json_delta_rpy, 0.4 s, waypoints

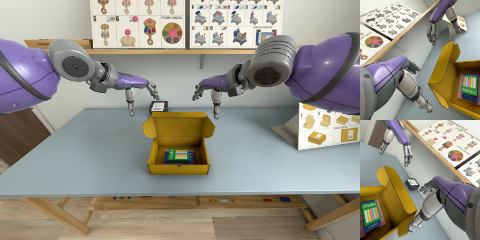R 571 -90 270, 27 6 -96, 78 57 26, 94, tips 14 -8 124, 22 101 126, 4 101 126, -13 101 122. L 587 130 267, 25 -10 -96, -69 68 -25, 96, tips 15 9 124, 21 -103 125, 4 -103 125, -13 -103 122. Base. Head 0 36. Camera 194 0 477, 81 0 -58, 0 -100 0

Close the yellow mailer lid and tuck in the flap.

{"right": {"position": {"x": 15.5, "y": -25.3, "z": 0.3}, "rotation": {"roll": -1.7, "pitch": -0.3, "yaw": 8.8}, "grip": 1.00, "thumb": {"thumb_x": 1.0, "thumb_y": -2.4, "thumb_z": -0.8}, "index": {"index_x": 0.0, "index_y": 2.5, "index_z": -0.8}, "middle": {"middle_x": 0.0, "middle_y": 4.0, "middle_z": -1.0}, "ring": {"ring_x": 0.0, "ring_y": 4.0, "ring_z": -1.0}}, "left": {"position": {"x": 0.4, "y": -5.8, "z": 3.4}, "rotation": {"roll": 1.4, "pitch": -1.1, "yaw": -1.0}, "thumb": {"thumb_x": -0.1, "thumb_y": 1.7, "thumb_z": -0.4}, "index": {"index_x": -0.1, "index_y": -1.3, "index_z": 0.2}, "middle": {"middle_x": 0.0, "middle_y": -1.9, "middle_z": -0.1}, "ring": {"ring_x": 0.0, "ring_y": -1.3, "ring_z": 0.0}}}
